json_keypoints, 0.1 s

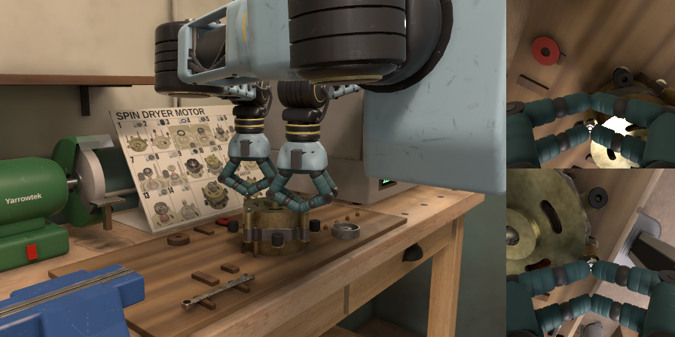R 325 -53 94, 0 -1 -100, -92 -39 0, 0, tips 19 -8 109, 19 9 109, -19 6 108, -19 -5 107. L 484 -88 94, 0 0 -100, -85 -52 0, 0, tips 19 7 108, 19 -7 108, -19 -9 109, -19 8 109. Base. Camera -135 573 318, 67 -72 -18, -74 -68 0
{"right": {"points": [324.8, -52.3, 213.8, 334.1, -49.0, 93.8, 315.4, -57.0, 93.8], "thumb": [18.6, -7.8, 108.8], "index": [18.6, 8.7, 108.7], "middle": [-18.6, 5.5, 107.5], "ring": [-18.6, -5.3, 107.5]}, "left": {"points": [484.1, -88.5, 214.0, 475.6, -93.4, 94.0, 492.7, -83.1, 94.0], "thumb": [18.5, 6.7, 108.1], "index": [18.6, -7.1, 108.0], "middle": [-18.6, -8.7, 109.2], "ring": [-18.6, 7.9, 108.9]}, "base": [0.0, 0.0, 0.000]}

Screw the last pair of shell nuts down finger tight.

{"right": {"points": [325.6, -51.0, 213.2, 335.8, -48.2, 93.3, 316.7, -54.3, 93.2], "thumb": [18.6, -1.0, 103.9], "index": [18.6, -1.5, 100.8], "middle": [-18.6, -2.3, 101.6], "ring": [-18.6, 2.5, 101.6]}, "left": {"points": [482.2, -89.7, 213.2, 473.5, -94.3, 93.2, 491.5, -85.6, 93.3], "thumb": [18.5, 6.6, 108.0], "index": [18.6, -7.7, 107.9], "middle": [-18.6, -5.6, 108.0], "ring": [-18.6, 5.9, 107.8]}, "base": [-0.1, 0.1, 0.000]}
